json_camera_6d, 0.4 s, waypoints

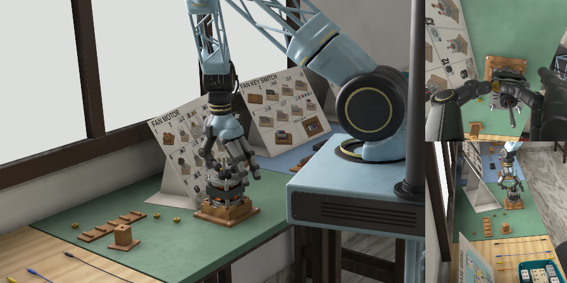R 32 87 1828, 5 96 29, 79 14 -59, 14, tips 0 -20 157, 30 95 176, 0 17 159, -30 96 175. Base. Camera 1524, -6 -96 -29
{"arm": {"position": [0.032, 0.087, 1.828], "rotation": [0.605, -0.255, 0.754, 0.795, 0.136, -0.592], "gripper": 0.014, "thumb": [0.000, -0.020, 0.157], "index": [0.030, 0.095, 0.176], "middle": [0.000, 0.017, 0.159], "ring": [-0.030, 0.096, 0.175]}, "base": [0.000, 0.000, 0.000]}

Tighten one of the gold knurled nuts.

{"arm": {"position": [0.033, 0.086, 1.827], "rotation": [0.600, -0.257, 0.758, 0.798, 0.134, -0.587], "gripper": 0.018, "thumb": [0.000, -0.023, 0.157], "index": [0.030, 0.094, 0.177], "middle": [0.000, 0.019, 0.160], "ring": [-0.030, 0.096, 0.176]}, "base": [0.000, 0.000, 0.000]}
